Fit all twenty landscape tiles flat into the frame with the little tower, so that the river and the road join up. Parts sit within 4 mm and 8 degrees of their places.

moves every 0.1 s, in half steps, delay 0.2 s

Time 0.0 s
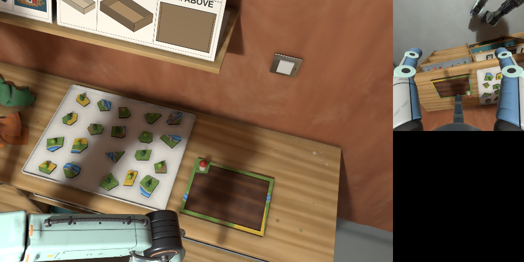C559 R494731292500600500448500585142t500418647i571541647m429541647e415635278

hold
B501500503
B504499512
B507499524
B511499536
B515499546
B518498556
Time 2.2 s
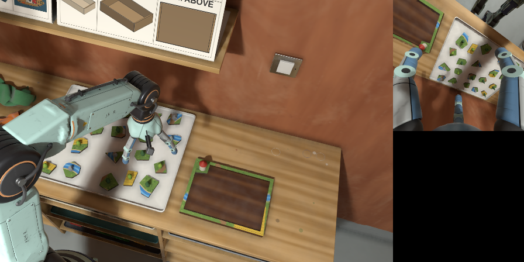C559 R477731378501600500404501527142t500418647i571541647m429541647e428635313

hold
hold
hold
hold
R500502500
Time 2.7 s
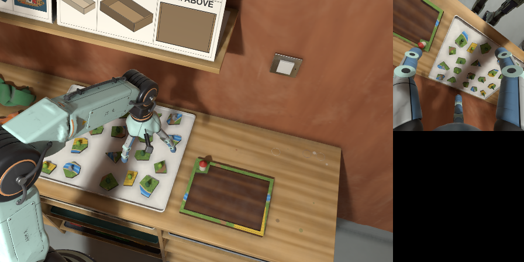C559 R477731377500600500404500527142t500418647i571541647m429541647e428635313

R499504498e504486505
Re509472510
Re510462514
R501504502e512464515
R500500500e512468513
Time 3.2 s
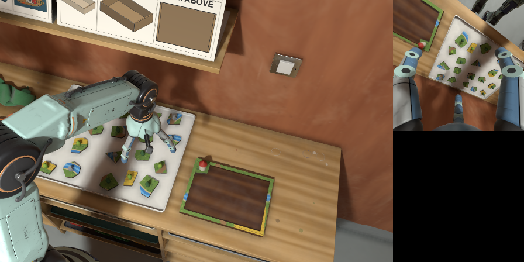C559 R477731377500600500404500527142t500418647i571541647m429541647e430631315

Re509474512
R500500500
Re503492503
hold
hold
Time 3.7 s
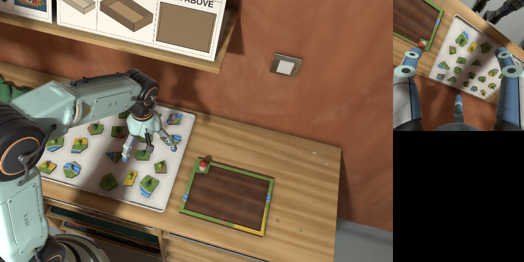C559 R478731378500600500404500527142t500418647i571541647m429541647e432625318

hold
R500498500
R500500500t500504500i496498500m504498500
R498514499t500512500i490494500m510494500
R496532499i490494500m510494500
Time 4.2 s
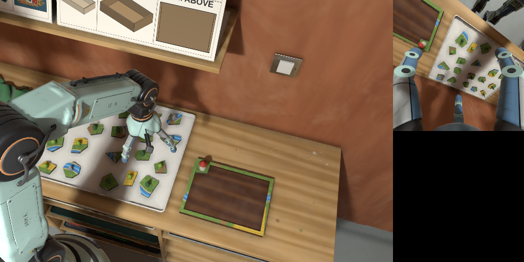C559 R477731377500600500404500527142t500419647i570540647m430540647e432625318

R493554498t500509499i491495499m509495499
R493572496t500506500i491495500m509495500
R490588494t500506500i490495500m510495500
R488598495t500506500i490494500m510494500
R488604493t500507500i490494500m510494500
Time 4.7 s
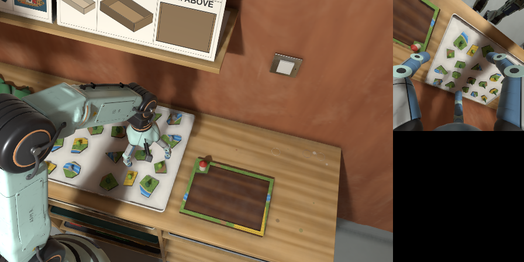C559 R475747376500600500404500527110t500434647i554531647m446531647e436628324

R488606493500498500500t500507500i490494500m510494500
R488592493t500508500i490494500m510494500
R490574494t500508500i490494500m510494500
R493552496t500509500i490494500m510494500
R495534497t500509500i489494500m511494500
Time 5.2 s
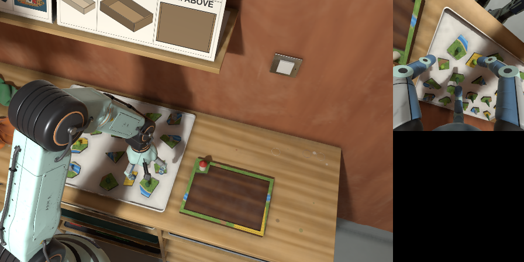C559 R472773375500600499403500526079t500446647i539522647m461522647e445637339

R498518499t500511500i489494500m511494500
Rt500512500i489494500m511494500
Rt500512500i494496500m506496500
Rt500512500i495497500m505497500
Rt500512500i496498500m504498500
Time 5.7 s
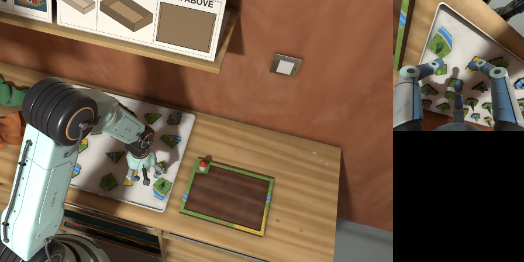C559 R472778375500600500403500526045t500463647i524514647m476514647e447639341

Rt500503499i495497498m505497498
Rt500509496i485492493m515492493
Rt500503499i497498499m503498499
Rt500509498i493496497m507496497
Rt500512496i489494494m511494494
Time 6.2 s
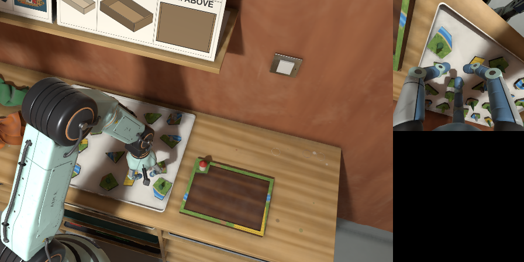C559 R472778375500600500403500526019t500477644i513507643m487507643e447639341

R502500499t500497501i505503502m495503502
R509502495500510500500t500495503i510506505m490506505
R518504491500524500500
R532508487500530500500i506503502m494503502
R543510482500530500500
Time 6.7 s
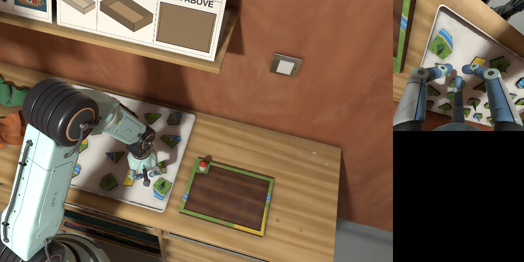C559 R474778374500600500406500534026t500477646i518510646m482510646e448639341

R547510481500530500500
R543508482500530500500
R531506485500528500500
R520504490499524498500
R511502495499514498500
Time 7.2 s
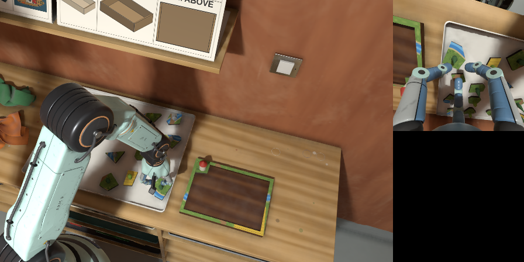C559 R484781369499600500419499559030t500477646i520511646m480511646e455642340

hold
hold
hold
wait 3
R500516500
R498534501
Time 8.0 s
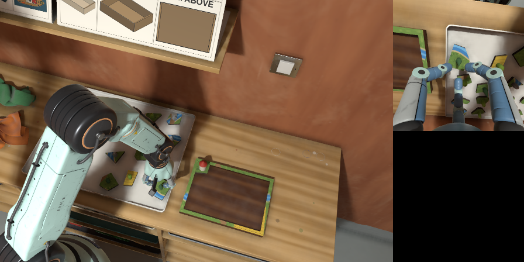C559 R486781368500600500423500564030t500477646i520511646m480511646e456642340

R499544502
R501542502
R500534500
R499524498
R499512498
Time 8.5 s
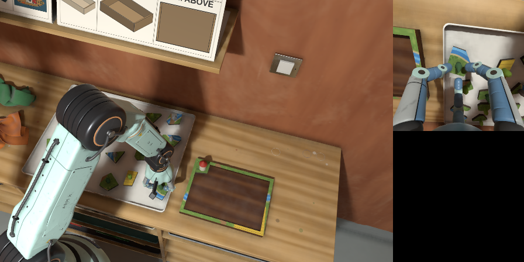C559 R486790368500600500423500563030t500477646i520511646m480511646e460649345

hold
hold
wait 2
Rt500504500i496498500m504498500
hold
Rt500504500i496498500m504498500
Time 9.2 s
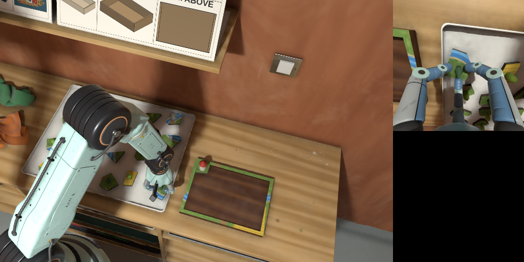C559 R486792368500600500423500563028t500478646i519511646m481511646e461650346

Rt500504500i496498500m504498500
Rt500504500i496498500m504498500
Rt500504500i496498500m504498500
Rt500504500i496497500m504497500
Rt500504500i496497500m504497500
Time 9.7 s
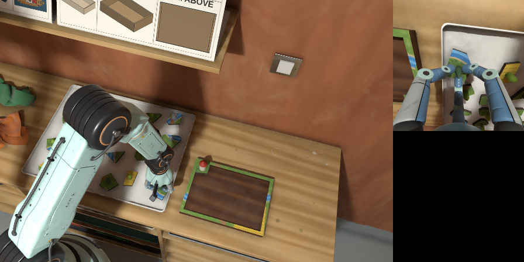C559 R486792368500600500423500563015t500485646i513508647m487508647e461650346

Rt500501500i499499499m501499499
Rt500508496i489494493m511494493
Rt500515491i480488486m520489486
Rt500520487i475485481m525486481
Rt500519488m524486482
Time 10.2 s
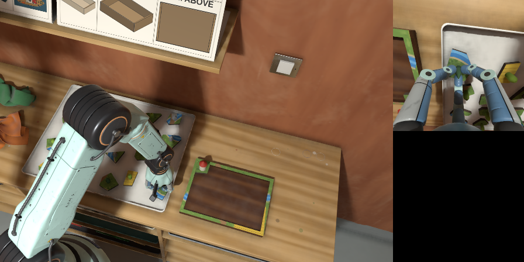C559 R486792368500600500423500563009t500487646i511506646m489506646e461650346

Rt500518489i476486482
hold
hold
R500484500500498500500
R500464500500496500500
R500442500500494500500
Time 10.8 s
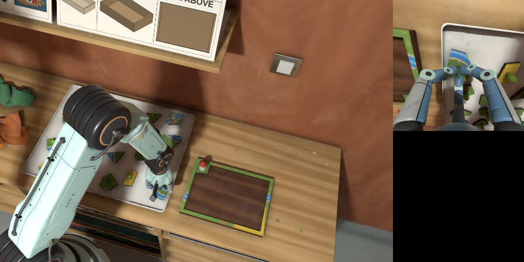C559 R486791368500600500422500563008t500488645i511506646m490506645e460649345

R506430500500494500500
R534430503500494500500
R566438505501494502500
R587462507501494502500
R602484507500494500500
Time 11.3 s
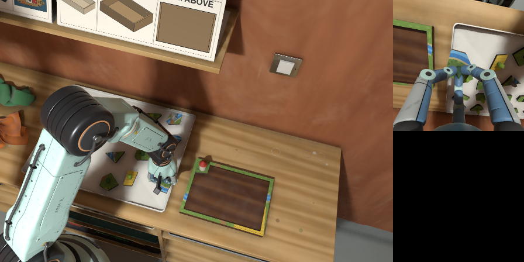C559 R493774369500600500419500559008t500488645i511506646m490506645e456640336

R604498507500494500500
R604500509499494498500
R606500508499494498500
R606502508499494498500
R606502508500494500500
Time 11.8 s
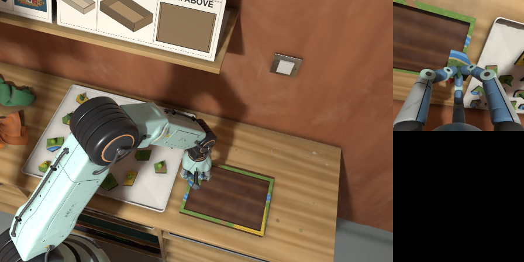C559 R521772370499600500416499554008t500488645i511506645m490506645e469649336

R604500507
R604500507501496498500
R604502509501494498500
R604502509499494498500i476487482m523486483
R604500507499494498500
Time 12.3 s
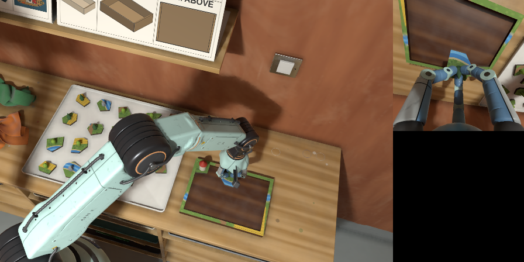C559 R549772372499600500413499550008t500488645i511506645m490506645e484665337

R589500507501494498500
R572500507501494498500
R554500506501494498500
R534500503
R517500502502498499500
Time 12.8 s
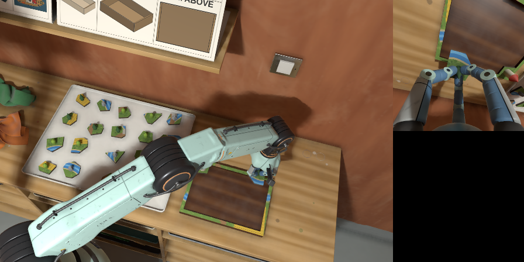C559 R571772373499600500411500545007t500488645i510506645m490506645e496687337

hold
hold
R500500500499500498500
hold
Ri476488483m523485483
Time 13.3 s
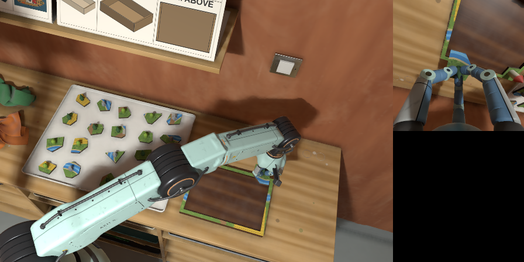C559 R573772373500600500410500544007t500488645i510506645m490506645e497690337

hold
hold
R502508491500502500500
R505520482500504500500
R506532476500506500500
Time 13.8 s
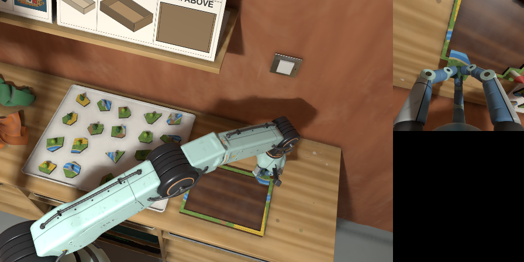C559 R573773373500600500410500544007t500488645i510506645m490506645e497690336

R505538474500506500500
R503544482500506500500
R502544493500504500500
R500540500
R501530502
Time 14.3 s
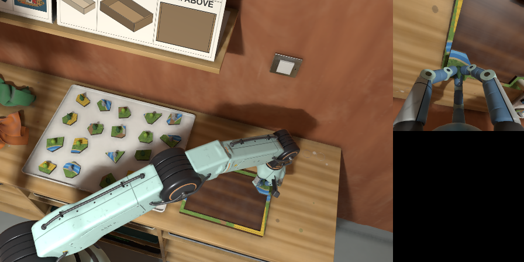C559 R575783368500600500413500549007t500488645i510506645m490506645e499694335

R500524500
R500518500
R501512502
R503506503
R505502503
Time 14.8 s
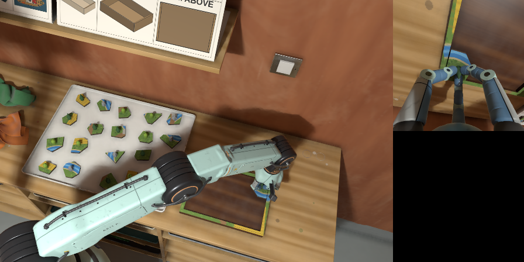C559 R575789368500600500413500549007t500488645i510506645m490506645e500698335

R507500502
R504502501
R502506499
hold
hold
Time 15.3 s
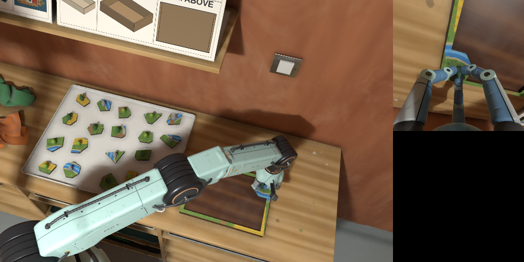C559 R576790369500600500413500549007t500489645i510506645m490506645e500701335

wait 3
Rt500509495i487493493m512492493
Rt500499500i499500500m501500500
Rt500498500i502501500m498501500
Rt500496500i503502500m497502500
Rt500492500i507504500m493504500
Rt500492500i508504500m491504500
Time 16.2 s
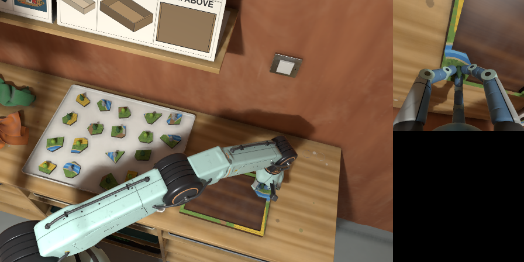C559 R576790369500600500413500549013t500486645i513508646m488508646e500701335

Rt500494501i507503501m494503501
Ri503501501
R500492500
R500476500
R496454501500502500500
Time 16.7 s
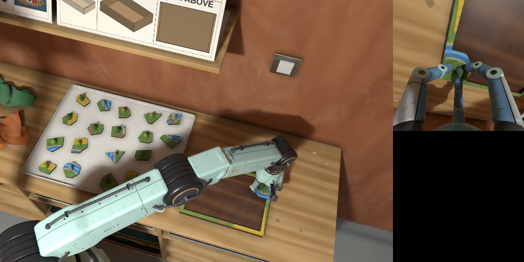C559 R576790369500600500413500549030t500477646i520511647m480512647e500700335

R490436501500504500500
R466434503500504500500
R424448504501504502500
R392464507499506502500
R375482507498506501500
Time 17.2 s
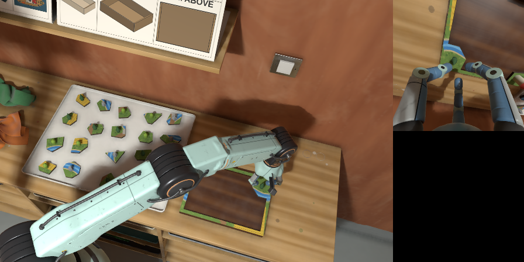C559 R568776369500600501414500551030t500477646i520511647m480512647e494680335

R372496508498504501500
R372500508501504502500
R372500508501506502500
R372500508499506502500
R372500508499504502500
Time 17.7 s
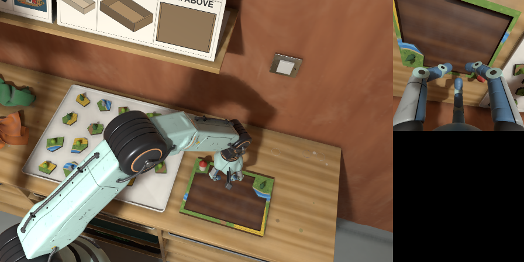C559 R533773372501600501417500556030t500477646i520511647m480512647e476655337

R372500508499504502500
R372498508501506502500
R372498508501506502500
R371500506499504502500
R372500508499504502500
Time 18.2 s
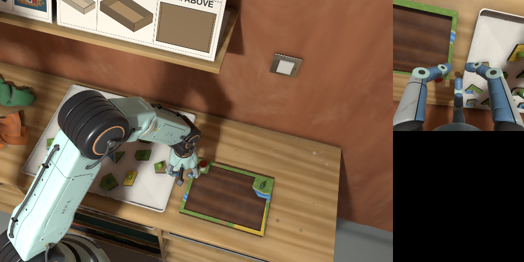C559 R498773374501600501420500560030t500477646i520511647m480512647e458642338

R378504509501506502500
R386512507501506502500
R402524506499504502500
R425532506499504502500
R448532506501504502500
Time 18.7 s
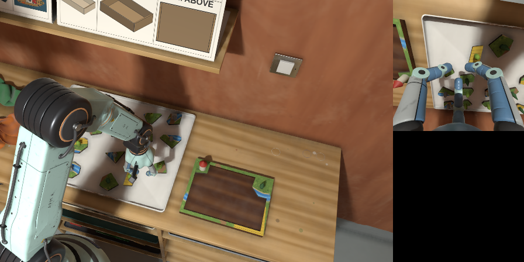C559 R466776376500600500423500563030t500477646i520511647m480512647e443637341

R466526503501504502500
R480514501
R492506500500502500500
hold
hold
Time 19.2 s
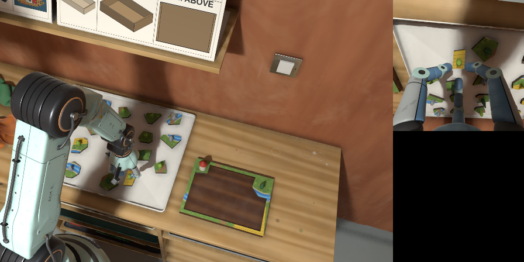C559 R457781377500600500425500566030t500477646i520511647m480512647e441640346

hold
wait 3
R499518502
R499534504
R499542504
R499542502
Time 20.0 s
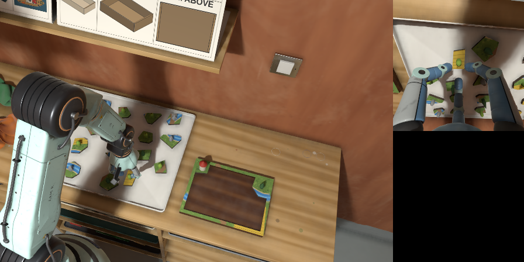C559 R457784377500600500425500566030t500477646i520511647m480512647e442642348

R500536500
R500524500
R500512500
hold
hold
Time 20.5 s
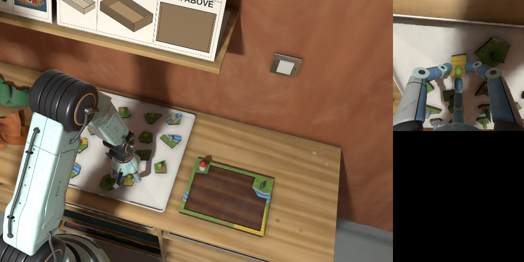C559 R457793378500600500425500566030t500477646i520511647m480512647e444648354

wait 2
Rt500505500i495498500m505497500
hold
Rt500505500i495497500m505497500
Rt500505500i495497500m505497500
Rt500504500i495497500m505497500
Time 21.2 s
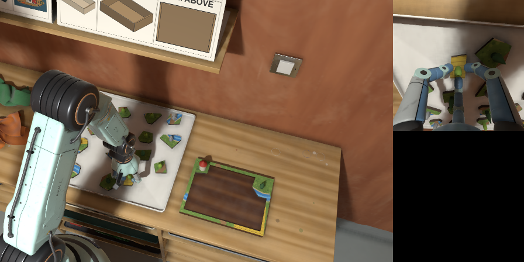C559 R457793378500600500425500566021t500482646i516510647m484510647e444648354

Rt500505500i495497500m505497500
Rt500501500i499499499m502499499
Rt500507496i489494493m511494493
Rt500515491i480488486m520488486
Rt500521488i474485481m526485481
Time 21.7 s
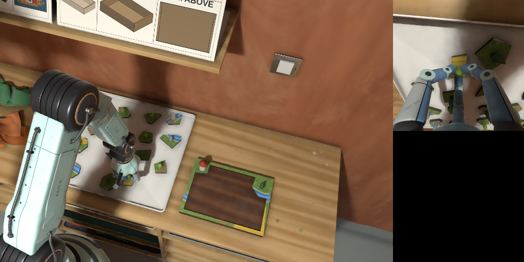C559 R457793378500600500425500566013t500485647i513507647m487507647e444648354

hold
Rt500519489
hold
hold
R500490500
R500480500500502500500
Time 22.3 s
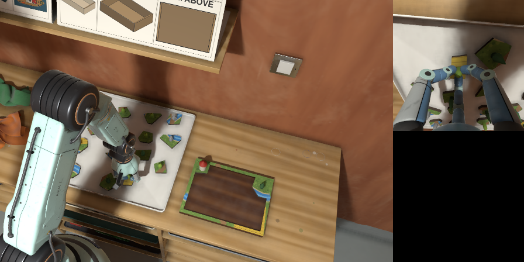C559 R457793378500600500425500566009t500487646i511506646m489506646e444648354

R500470500500516500500
R500462500500530500500
R502454499500534500500
R506448498500536500500
R517452493500538500500
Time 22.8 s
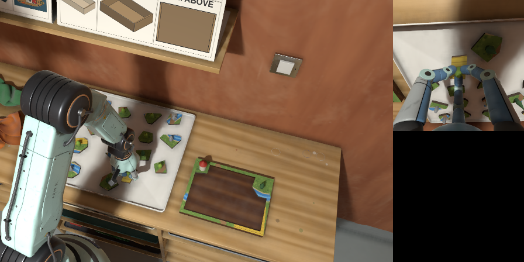C559 R457784378500600500438500578009t500487646i511506646m489506646e441641348

R528458490500538500500
R539468485499538502500
R547480483498538501500
R552490484500536500500
R553494483500536500500
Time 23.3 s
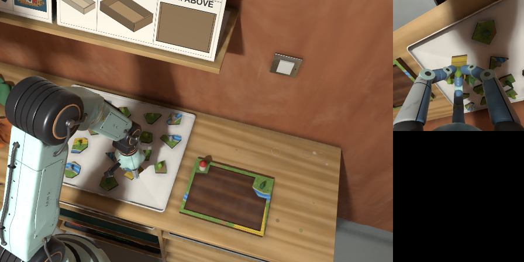C559 R466774375500600500470500595009t500487646i511506646m489507646e442636339

R553498481500538500500
R552500479499538498500
R553500481498536499500
R551500482498536501500
R553500481500538500500
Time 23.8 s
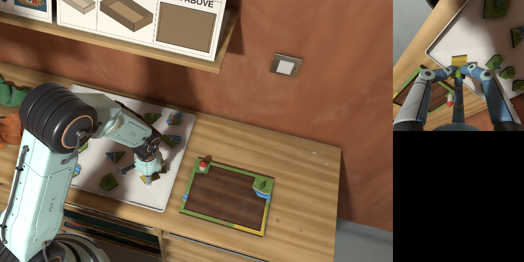C559 R480773369500600500504500600009t500487646i511506646m489507646e449637336

R553500481499538498500t500519488i476486483m524485482
R551502482499536498500
R553500481500536500500
R553500481500538500500
R553500481499538498500
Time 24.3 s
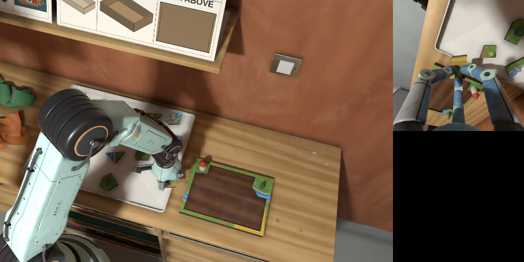C559 R494773364499600500539500592009t500487645i511506646m489506646e457639334

R553500481499538498500
R553500481500538500500
R553500481500536500500
R553500481499536498500
R551500482499536498500
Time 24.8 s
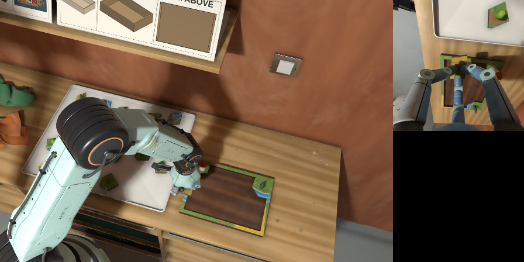C559 R509773359499600501569500573009t500487645i511506646m489506646e464642331

R551502482500538500500
R553500481500538500500
R553500481500538500500
R553500481499536498500
R553500481499536498500
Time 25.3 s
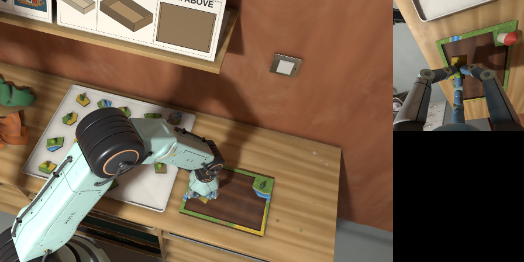C559 R523774354499600501590500544009t500487645i511506646m489506646e471646328

R551500482500536500500
R553500481500538500500
R553502481500536500500
R553500481500536500500
R551500482499538498500
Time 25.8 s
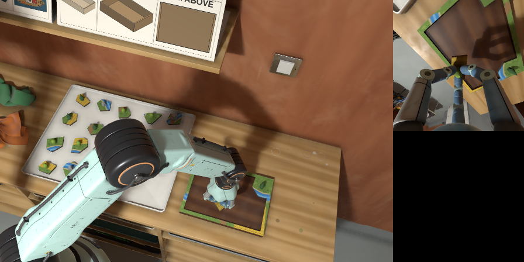C559 R537774348499600501599501511009t500487645i511506646m489506646e479651326

R551500482498538499500
R553500481500536500500
R553502481500536500500
R553504481499538498500
R553506481499538498500
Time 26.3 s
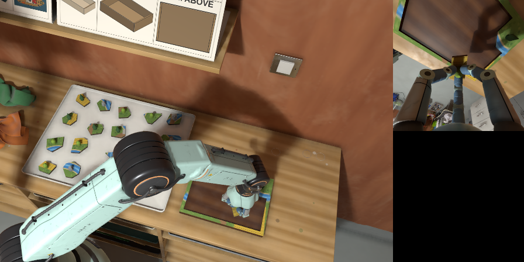C559 R552774343499600500597501475009t500487645i511506646m489506646e487658323

R549512482500536500500
R549516480500536500500
R541516484499538498500
R534514489499538498500
R523510492500532500500
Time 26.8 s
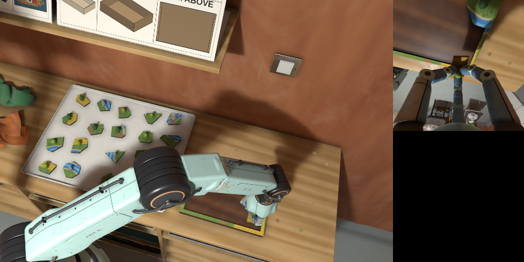C559 R565777338499600500582501443009t500487645i510507646m488505646e494667320

R515508494500526500500t500519489m526487481
R508504498499516498500
hold
hold
hold
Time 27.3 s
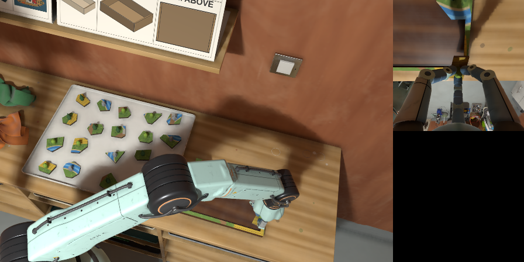C559 R569779336500600500569500428009t500487645i510507646m488506646e496671319

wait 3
Ri478484483
hold
R500500500500498500500
R499510502500490500500
R497522505500480500500m526488481
